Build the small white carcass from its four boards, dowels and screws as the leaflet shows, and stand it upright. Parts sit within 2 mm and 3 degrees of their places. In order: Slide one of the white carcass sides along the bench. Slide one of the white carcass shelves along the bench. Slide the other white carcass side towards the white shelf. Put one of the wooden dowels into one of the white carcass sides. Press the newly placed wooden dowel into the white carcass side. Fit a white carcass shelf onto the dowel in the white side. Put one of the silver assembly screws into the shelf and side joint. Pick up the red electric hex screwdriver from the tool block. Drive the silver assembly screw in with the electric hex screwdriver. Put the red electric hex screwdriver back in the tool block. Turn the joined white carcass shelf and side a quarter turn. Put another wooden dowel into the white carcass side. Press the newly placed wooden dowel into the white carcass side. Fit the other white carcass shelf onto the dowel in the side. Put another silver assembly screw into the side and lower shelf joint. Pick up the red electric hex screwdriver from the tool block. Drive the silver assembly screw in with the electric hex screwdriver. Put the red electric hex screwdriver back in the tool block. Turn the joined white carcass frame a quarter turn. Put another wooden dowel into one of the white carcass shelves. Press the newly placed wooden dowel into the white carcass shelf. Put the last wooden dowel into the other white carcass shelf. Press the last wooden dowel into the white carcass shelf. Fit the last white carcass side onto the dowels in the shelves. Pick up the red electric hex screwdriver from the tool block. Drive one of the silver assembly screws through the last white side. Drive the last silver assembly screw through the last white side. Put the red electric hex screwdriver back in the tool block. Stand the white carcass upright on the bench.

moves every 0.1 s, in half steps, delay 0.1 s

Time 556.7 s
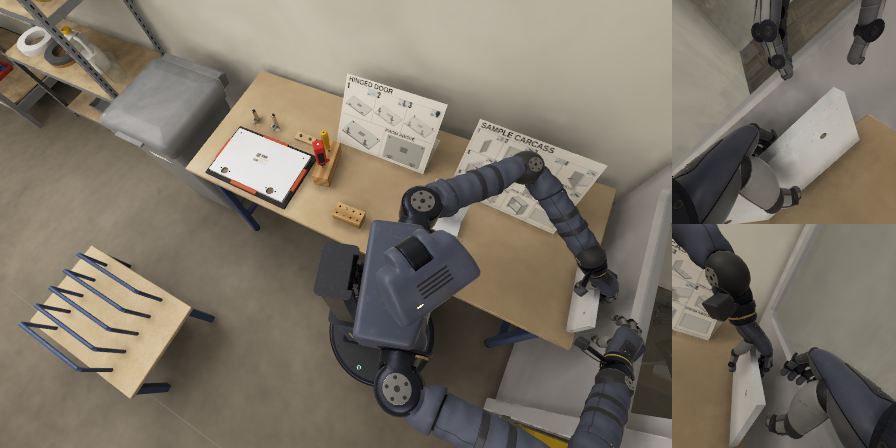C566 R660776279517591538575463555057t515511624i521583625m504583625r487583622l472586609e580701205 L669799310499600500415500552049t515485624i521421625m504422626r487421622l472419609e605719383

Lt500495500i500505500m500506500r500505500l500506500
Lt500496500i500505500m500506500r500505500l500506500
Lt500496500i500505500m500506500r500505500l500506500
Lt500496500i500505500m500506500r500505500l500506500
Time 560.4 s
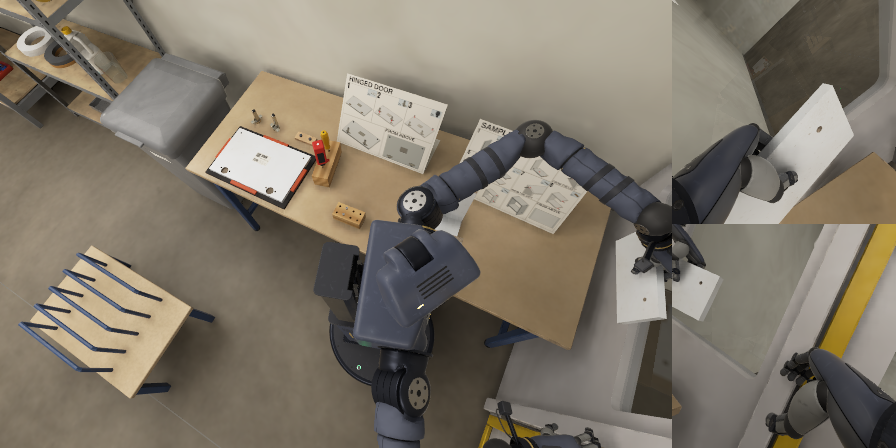C566 R612760215564574521577438486057t515511624i521583625m504583625r487583622l472586609e503722160 L669733310500600500415500552008t519466624i521441626m505445626r488449622l472447609e600691387

L500430500e497474487
L500460500e497486493
Le498494498
R500500500
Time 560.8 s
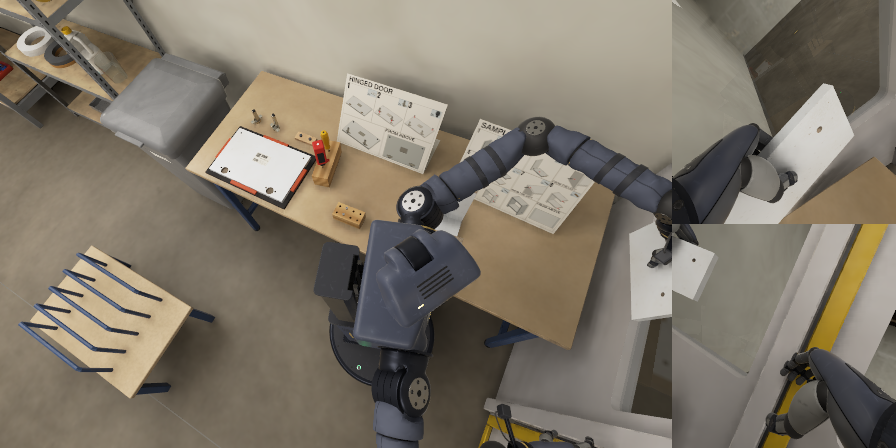C566 R611759213565574519576438483057t515511624i521583625m504583625r487583622l472586609e500720160 L669721310500600500415499552009t518466624i521441626m505445626r488449622l472447609e599686385

L498498500
hold
Lt498456474r501507496
hold
L498498502
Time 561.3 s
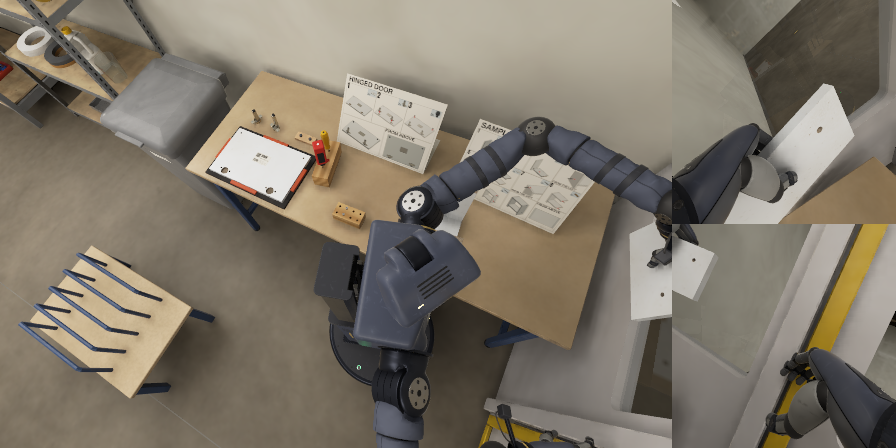C566 R611759213565574519576438483057t515511624i521583625m504583625r487583622l472586609e500720160 L669721310500600500415500552009t518466624i521441626m505445626r488449622l472447609e599685385

hold
hold
L498496500
hold
B499500503
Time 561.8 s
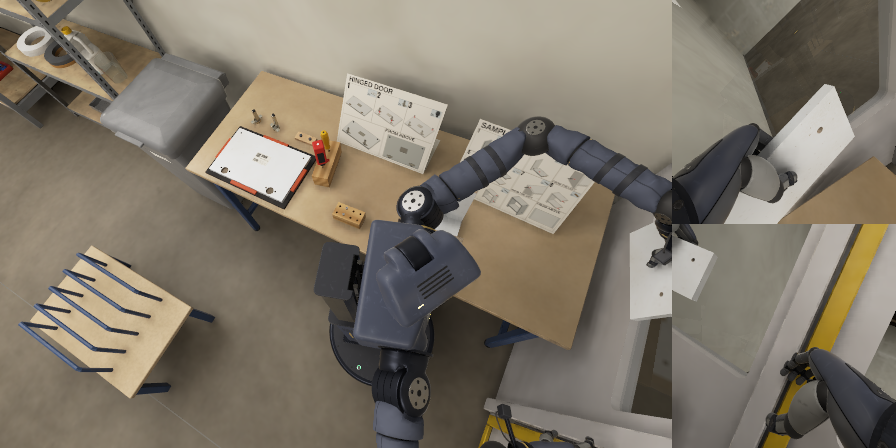C566 R611759213565574519576438483057t515511624i521583625m504583625r487583622l472586609e500720160 L668721310500600500415500552009t518466624i521441626m505444626r488449622l472447609e599685385

B496500510
Lt497456474 B492500521
L497496505 B488500532
B483499542
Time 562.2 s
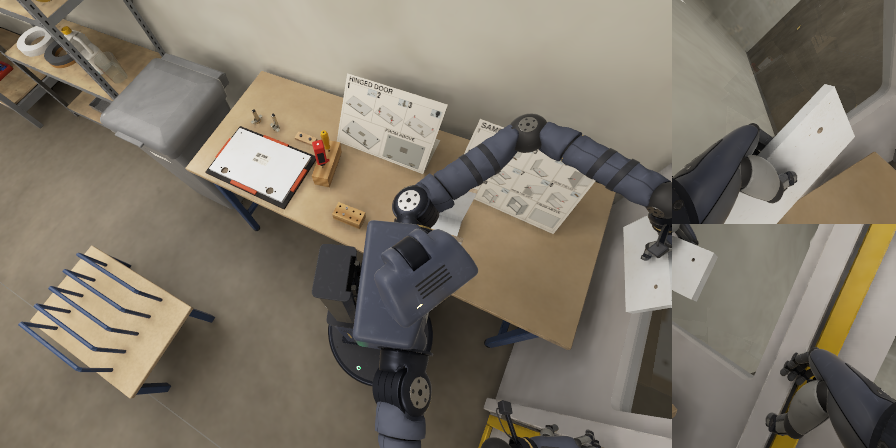C566 R613760218564574522577438486057t515511624i521583625m504583625r487583622l472586609e502720160 L666722317499600500413499549009t518466624i521441626m505444626r488448622l472447609e594685388

R497498503 B480499551
R497498503 L495496503 B477499558
L496496501 B474499564
L496496501500498500500 B471498571
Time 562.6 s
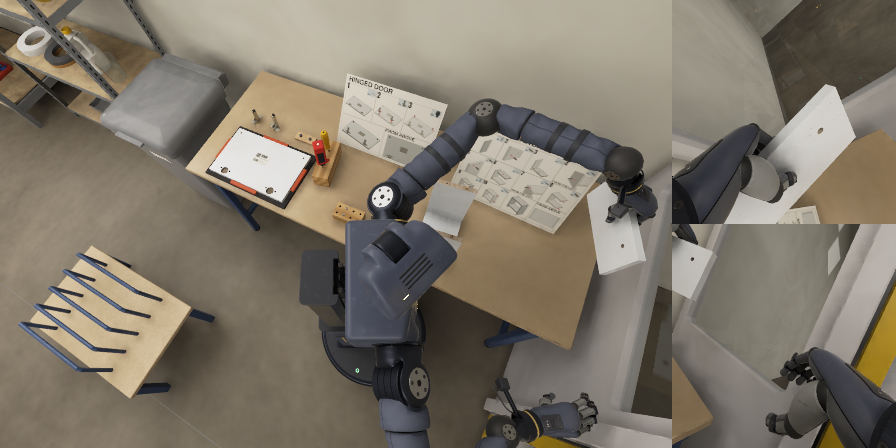C566 R615760238559574532578438498057t515511624i521583625m504583625r487583622l472586609e515720163 L652722345499600500406499534009t517466624i521441626m505444626r488448622l472447609e572686402

R498498502 B470498576
B469498577
B469498577
B469498578
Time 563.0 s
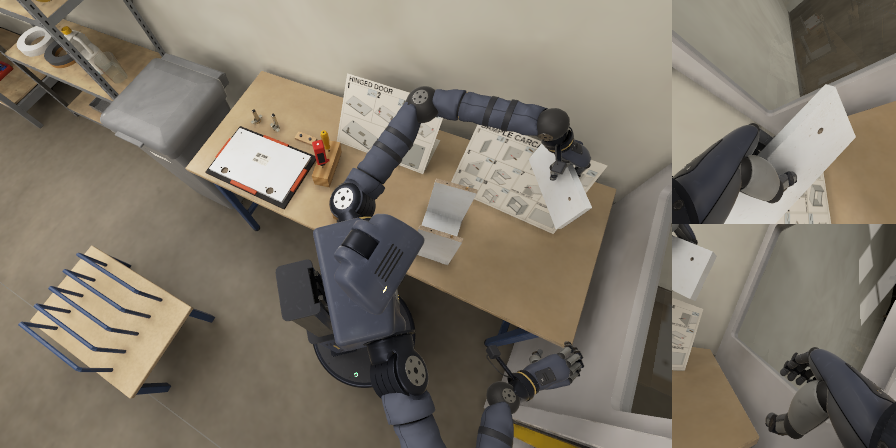C566 R613760268550574544577438517057t515511624i521583625m504583625r487583622l472586609e533720171 L623722380499600500401499511009t517466624i521441626m505444626r488448622l472447609e534685417

B470498576
Lt497456475 B471498572
B473498567
B476498560
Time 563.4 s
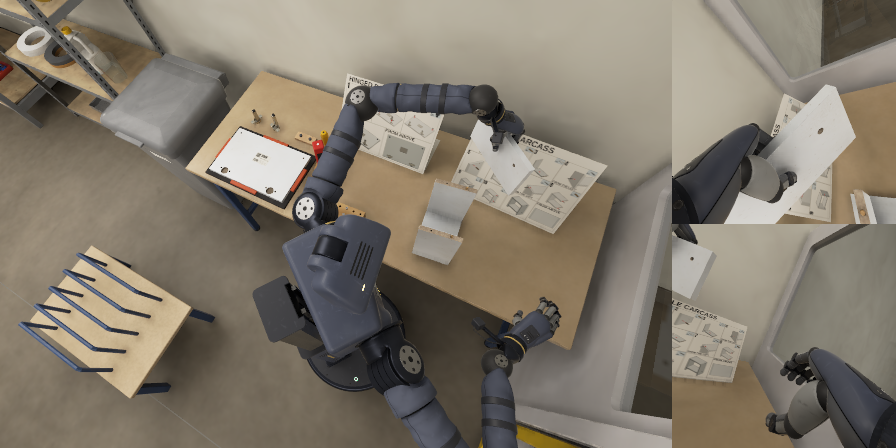C566 R604759295539574555571438534057t515511624i521583625m504583625r487583622l472586609e548720183 L589721407499600500401499488009t517467624i521441625m505444626r488448622l472447609e493685423

B479498552
L505498497 B482499543
R501500496 B486499534
B490499524
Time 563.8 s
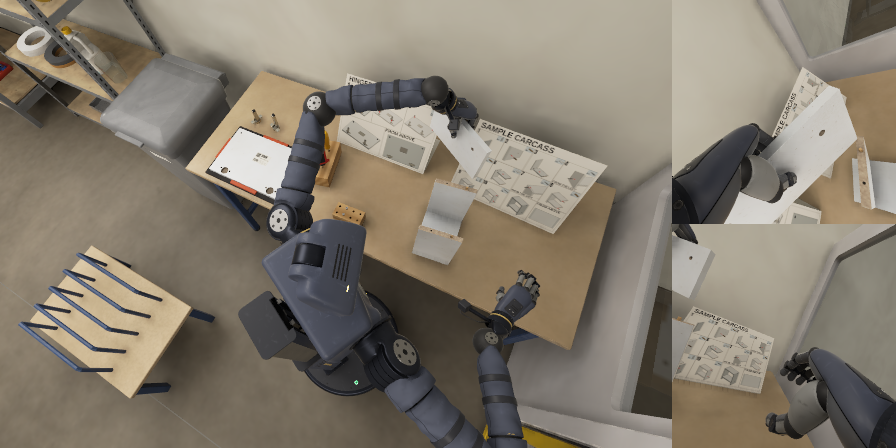C566 R595759312530574560565438544057t515511624i521583625m504583625r487583622l472586609e558720193 L563721420500600500404500473009t516467624i521442625m505444626r488448622l472447609e463685420

L502498498 B494499514
R502500498 L505498497500502500500
L505498497
L502498498
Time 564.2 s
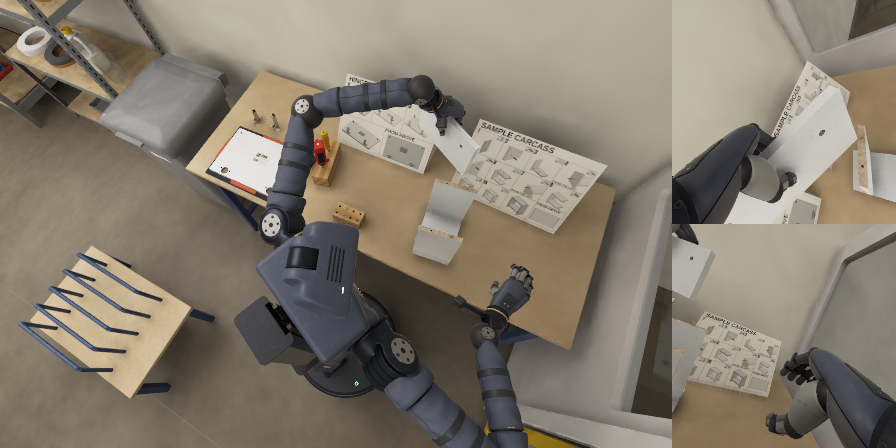C566 R592759315528574561563438546057t515511624i521583625m504583625r487583622l472586609e560720196 L557721422500600500405500470009t516467624i521442625m505444626r488448622l472447609e455686419

R500500498
hold
hold
hold
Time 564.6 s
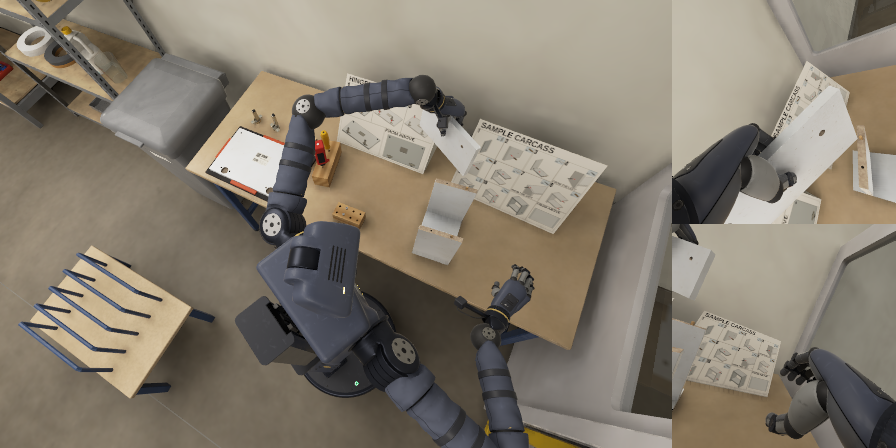C566 R593759315528574561563438546057t515511624i521583625m504583625r487583622l472586609e560720196 L557721422500600500405500470009t516467624i521442625m505444626r488448622l472447609e455686419

hold
R492480510493494494500t500502500i500498500m500498500r500497500l500497500 L493498513510498494500 B500500500
R480460524488486489500t500511500i500489500m500489500r500489500l500488500 L484498527519496486500
R471448539482482488500t500512500i500488500m500488500r500488500l500487500 L476496536525496481500
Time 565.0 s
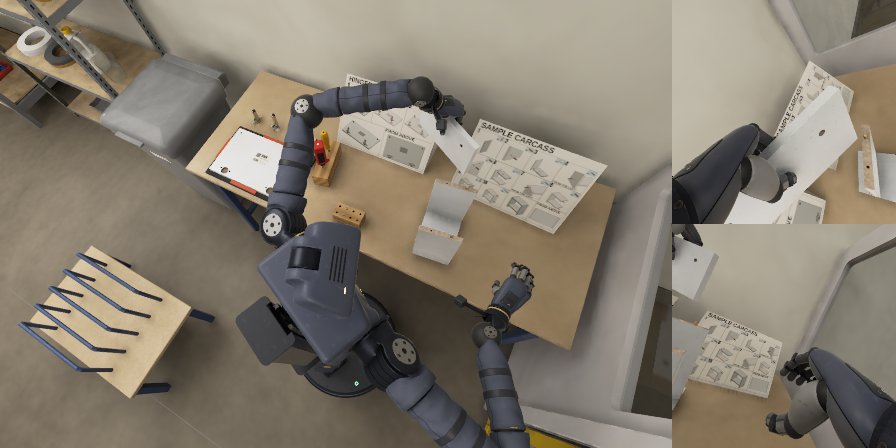C566 R592757317528575560560438550055t515512624i521582626m504582625r487581622l472583609e560720196 L557722424503600505405504469009t516467624i521442625m505444626r488448622l472447609e453686419

R467446546476480489500t500511500i500488500m500488500r500488500l500488500 L473496537527496479500
R468450552474478490500t500509500i500494500m500495500r500495500l500495500 L476496536529496478500
R470458555473476494500t500503500i500494500m500495500r500495500l500496500 L479496530531498480500
R471464557474476496500t500504500m500496500 L480496526531498480500
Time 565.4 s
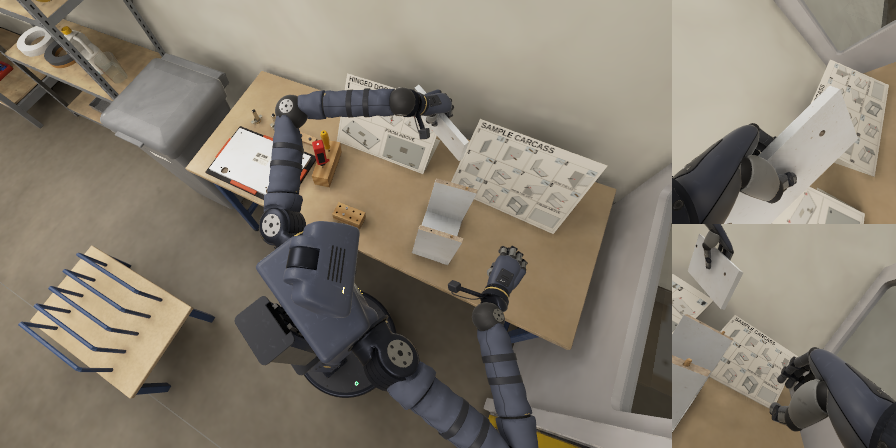C566 R585746327525583550546444569028t515526625i521568626m504569625r487569622l472570609e566722203 L552721433518595526408526470009t516467624i521442625m505444626r488448622l472447609e442688422

R471470557474476498500t500504499i500496499m500498500l500498500 L481498522533500481500
R471474557476474499500t501515496i500492498m500496499 L481496520532502483500e468516505
R473474556478472499500t500504499i500498499m500499499e539480576 L482494517532502485500e468516505
R476476552480470500500t501508498i500496499m500497499 L483494513534502483500e472524506
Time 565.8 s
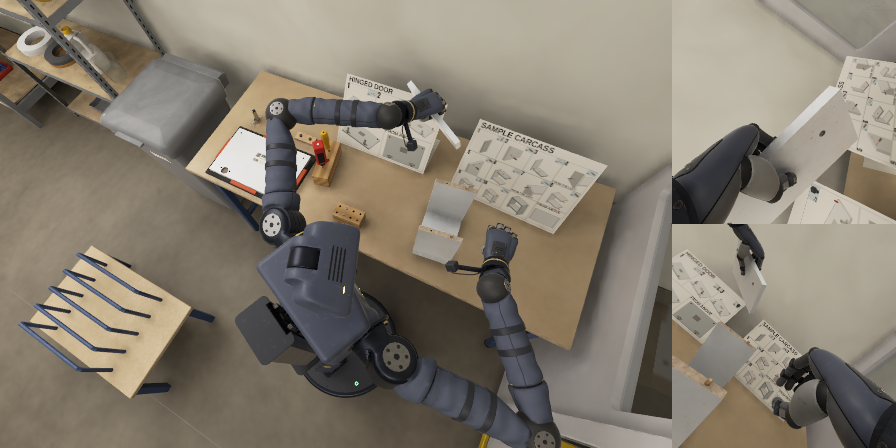C566 R578740339518591537530459586012t516535623i521561624m504564625r487566622l472568609e577723220 L548720439530582548413544479009t516467624i521442625m505444626r488448622l472447609e433692424

R479480551479470502500t499493502i500504501m500501501 L484494509536504483500
R479482549479472502500 L487494505536504485500
R479482549481472502500 L487494503534504487500
R481484547481472502500 L488496499536504487500
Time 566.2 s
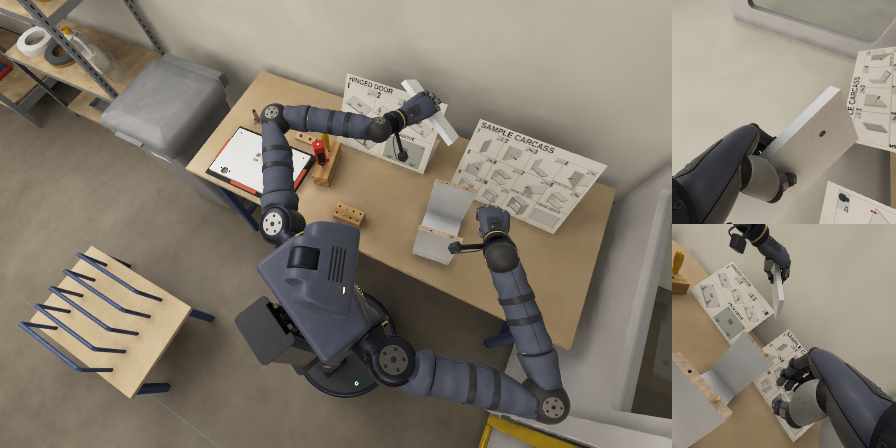C566 R573736350510596525509474596018t515531624i521564625m504565625r487566622l472568609e583718237 L546719441540563567419558495009t516467624i521442625m505444626r488447622l472447609e427698425

R482488545479472504500 L488494497536504487500
R482490545476474505500 L489494494535506489500
R484492544478476505500 L490494492537506490500
R487496540480478506500 L492496490537506490500e487518501
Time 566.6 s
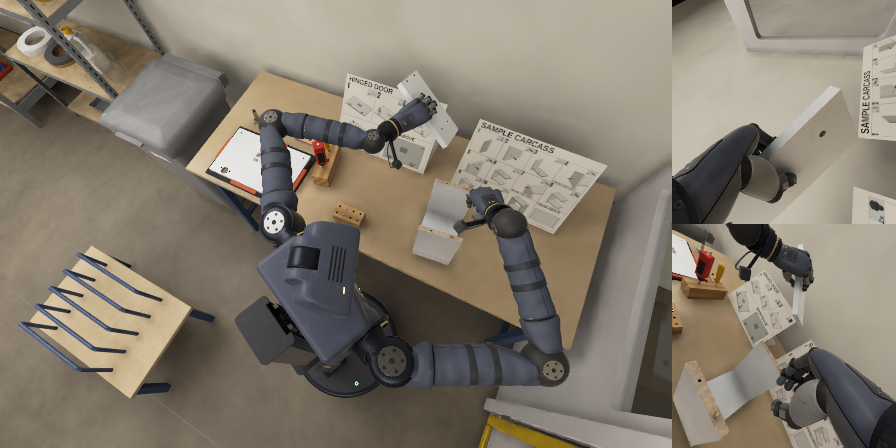C566 R569733360503599510489490599020t515529624i521564625m504565625r487566622l472568609e586713255 L543717441547539579424563514009t516467624i521442625m505444626r488447622l472447609e424704426

R489498532483484504500 L492496488537506490500i498525487m500516491r501509495
R494498517489492502500 L493494486537506492500
L492496482537506492500
L493496478537506492500m502514493
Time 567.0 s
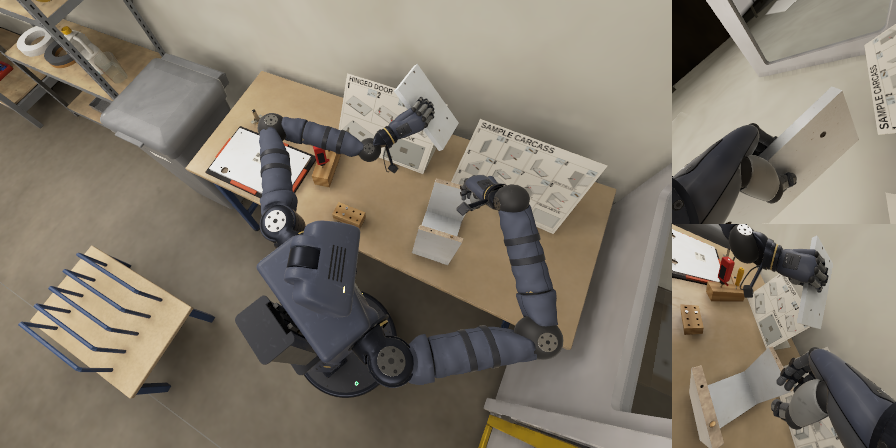C566 R567733366500600499479501598020t515529624i521564625m504565625r487566622l472568609e585711268 L542716439553513584429561535009t516468624i522442625m503445626r488447622l472447609e422709426

L495496478537506492500
L495496478537504492500
L495500478538504494500t498455474i497524488m501515492
L495500476538504494500e504504501
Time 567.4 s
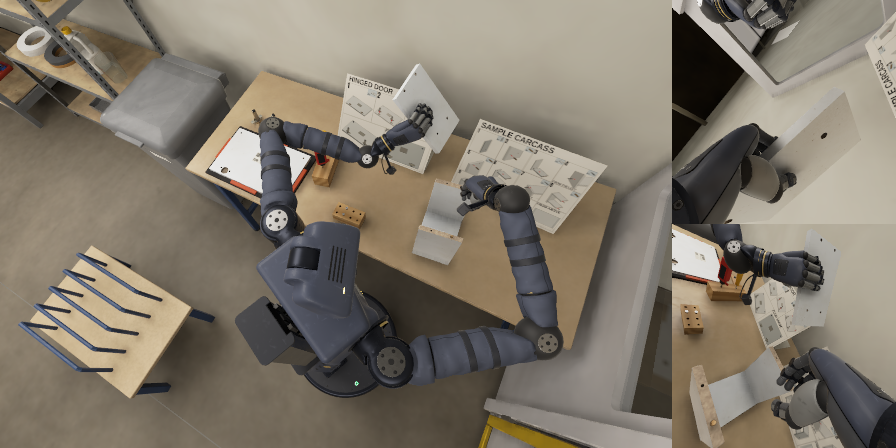C566 R567733365500600500479500598020t515529624i521564625m504565625r487566622l472568609e585711268 L541714434556486582434553554009t516468624i522443625m505444626r488447622l472447609e421713426

L493500476538504494500
L496498472538506494500i497522489m498517490
L496502472536504494500
L496502472536504496500
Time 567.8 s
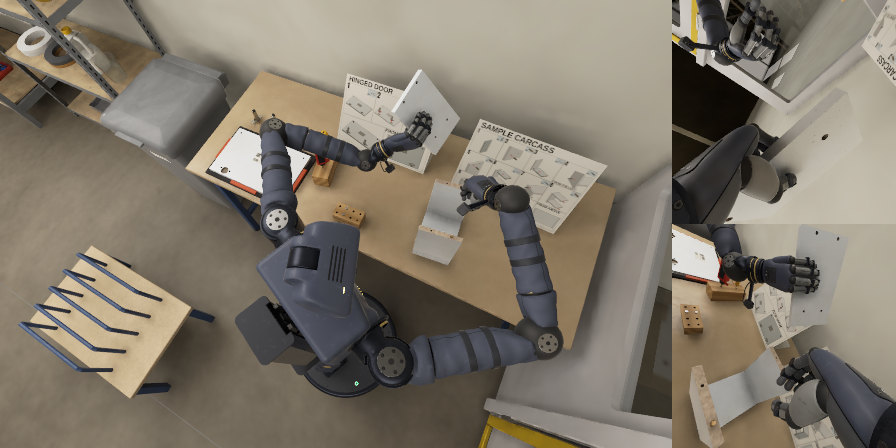C566 R567733365500600500479500598020t515529624i521564625m504565625r487566622l472568609e585711268 L540714428558461572439537570009t515468624i522443625m504445626r488447622l472447609e421714426

L496506472538502496500i498523488m502513493
L494504472538502496500
L494506470537502498500
L494508470537502498500t500454474m500515492
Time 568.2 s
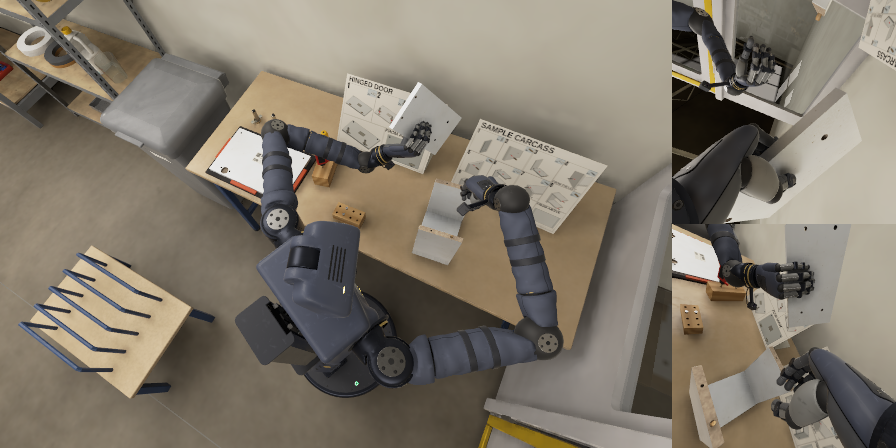C566 R567733365500600500479500598020t515529624i521564625m504565625r487566622l472568609e585711268 L539715421558441557441518579009t515468624i522443625m505444626r487447622l472447609e422716426

L494510470537502498500e506494501
L494510470539500500500
L494512470539498500500m504511495
L494516472536498502500
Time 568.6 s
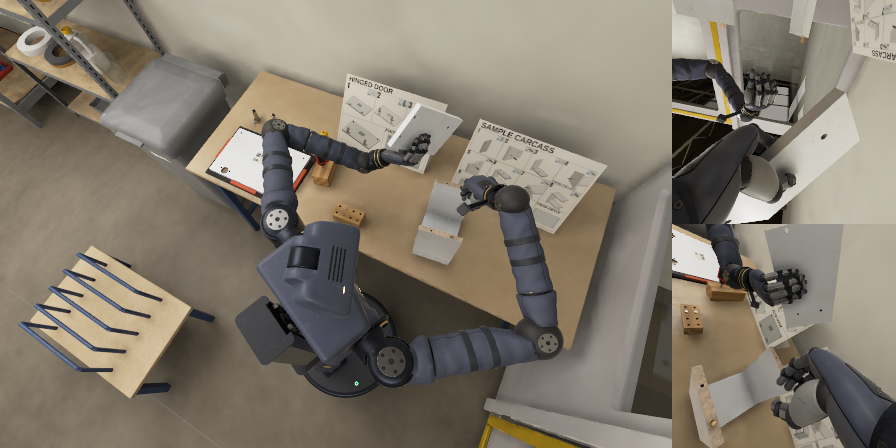C566 R567733365500600500479500598020t515529624i521564625m504565625r487566622l472568609e585711268 L537717414558427537441494581009t515468624i522443625m500445625r487447621l472447609e422715426

L494518472536498504500
L491518474538498504500m502514493
L491520474538498506500
L493520476537496508500
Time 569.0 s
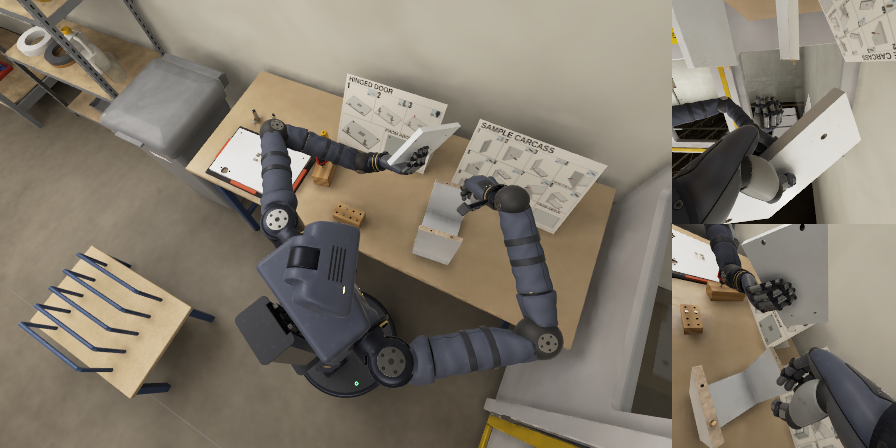C566 R567733365500600500479500598020t515529624i521564625m504565625r487566622l472568609e585711268 L536721407560422516441470575009t515468624i522443625m501445626r487447622l472447609e421715426

L492520480533496509500i498524488m504512494
L494512489519498506500
L499502496
L500498498t500455475i499525487m502514493
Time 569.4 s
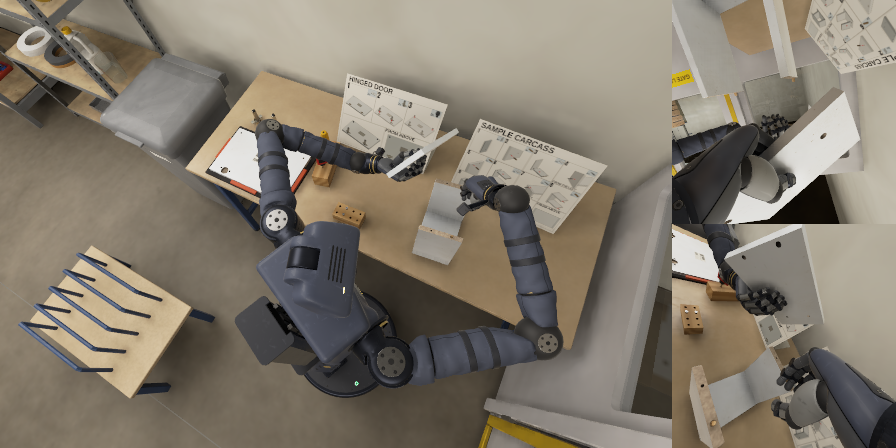C566 R567733365500600500479500598020t515529624i521564625m504565625r487566622l472568609e585711268 L535725403564423503441454566009t515468624i520443625m503444626r487447622l472447609e418714426

hold
L500500498504500501500
L498510491515498505500
L493520484528496510500
L492526482534494514500
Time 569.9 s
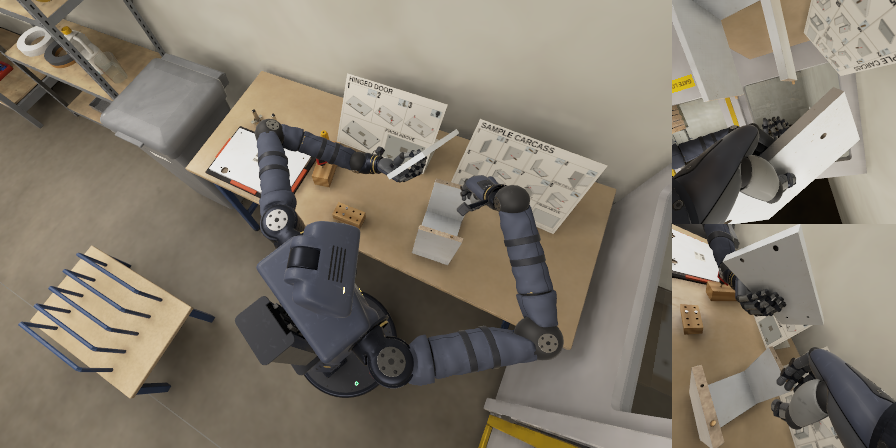C566 R567733365500600500479500598020t515529624i521564625m504565625r487566622l472568609e585711268 L535727402565424499442449563009t515468624i520443625m503444626r487447622l472447609e417714425

L493528484533494516500
L495528485533494517500
L499528485533494517500
L499530485531496519500
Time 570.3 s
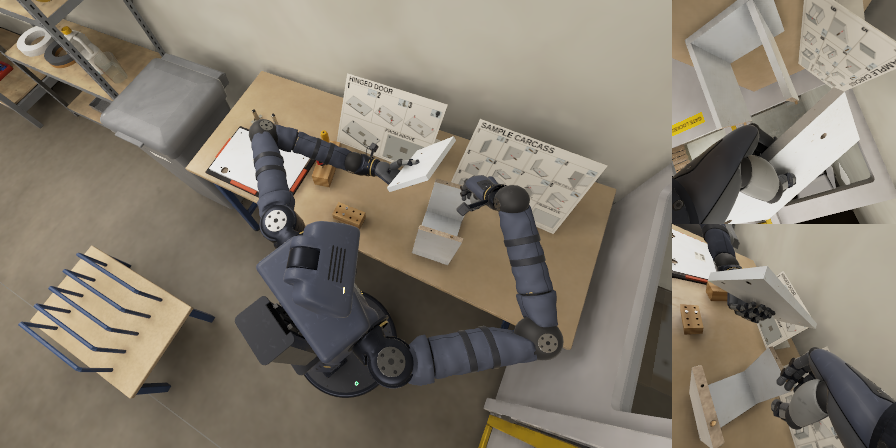C566 R567733365500600500479500598020t515529624i521564625m504565625r487566622l472568609e585711268 L534734398574435484446428545009t515468624i520443625m503444626r487447622l472447609e413713424

L501528488530496521500
L505526489530494523500
L507524485530496523500
L512524484529496525500
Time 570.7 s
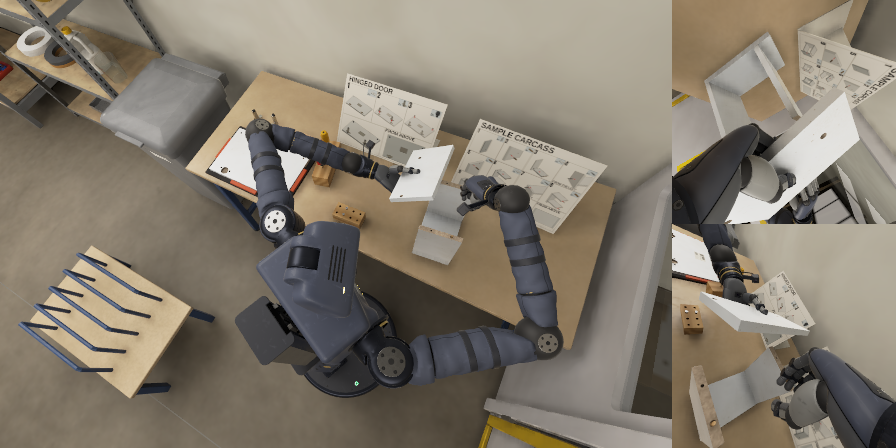C566 R567733365500600500479500598020t515529624i521564625m504565625r487566622l472568609e585711268 L534741395584452474458413524009t515468624i520442625m503444626r487447622l472447609e411711424

L518522483527496524500
L523520480527498524500
L530516476527500524500
L542510468527500524500
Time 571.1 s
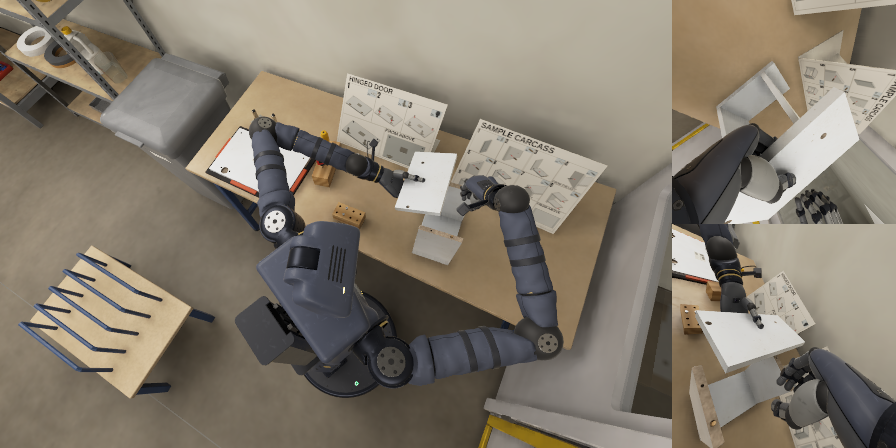C566 R567733365500600500479500598020t515529624i521564625m504565625r487566622l472568609e585711268 L538748391592476468475403503009t515468624i520442625m503444626r487447622l472447609e416710425

L553504463527502524500
R500500498 L558496458525504518500e596460501
L557490457520506513500
L544488467513506507500
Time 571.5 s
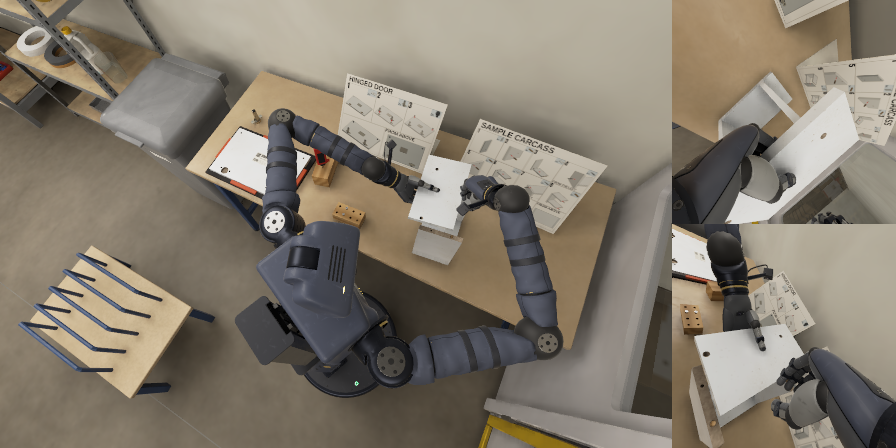C566 R567733365500600500479500598020t515529624i521564625m504565625r487566622l472568609e585711268 L549750384593498463492402483009t515468624i520442625m503444626r487447622l472447609e434704426

L529488478510504502500
L513494488
hold
hold
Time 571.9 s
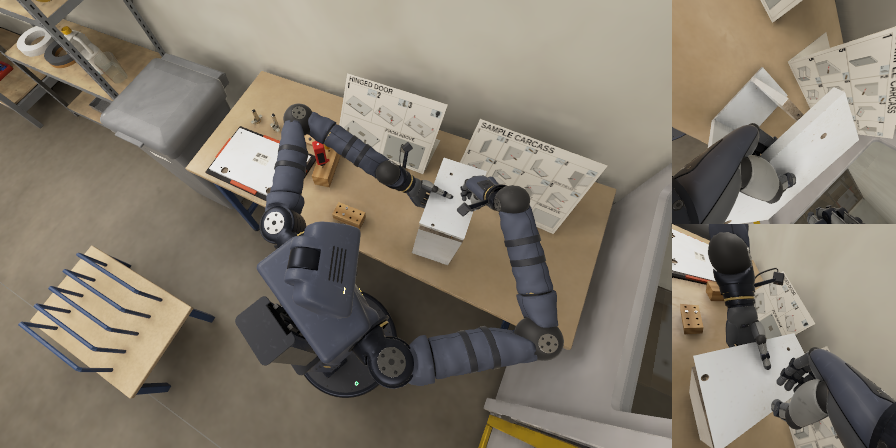C566 R567733365500600500479500598020t515529624i521564625m504565625r487566622l472568609e585711268 L557749378592505461495403476009t515468624i520442625m503444626r487447622l472447609e445700425

hold
hold
R498522498 L498508500494500499500
R498546500e502518490 L498518502488498499500
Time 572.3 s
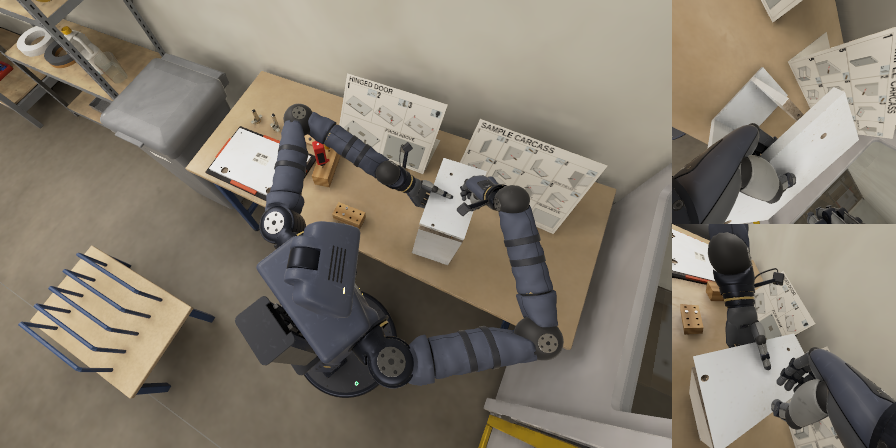C566 R567733365500600500479500598020t515529624i521564625m504565625r487566622l472568609e585711268 L557749378592504461495403476009t515468624i520442625m503444626r487447622l472447609e445700425

R498554502500498500500e502522490 L500520502488498499500
R498550500e502522492 L500518500490500498500e500512502
R498530498 L500514500492500498500e502516500
R498508498 L500510498494498499500e497518503
